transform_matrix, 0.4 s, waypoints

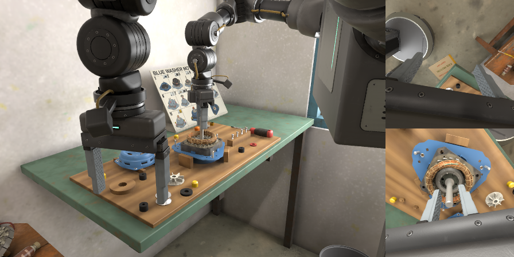R 452 -277 137, 0 0 -100, -53 85 0, 33. L 421 270 204, 0 0 -100, 100 0 0, 96. Base. Camera 218 611 430, 27 -91 -32, -96 -28 -1
right matrix: -0.849 -0.528 0.002 0.452 -0.528 0.849 -0.003 -0.277 0.000 -0.004 -1.000 0.137; gripper: 0.033
left matrix: -0.001 1.000 -0.004 0.421 1.000 0.001 -0.002 0.270 -0.002 -0.004 -1.000 0.204; gripper: 0.096
base: 0.000 0.000 0.000

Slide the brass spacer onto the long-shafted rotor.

right matrix: -0.850 -0.526 -0.003 0.456 -0.526 0.850 0.002 -0.306 0.001 0.003 -1.000 0.182; gripper: 0.036
left matrix: 0.004 1.000 -0.003 0.420 1.000 -0.004 -0.001 0.270 -0.001 -0.003 -1.000 0.204
base: 0.000 0.000 0.001
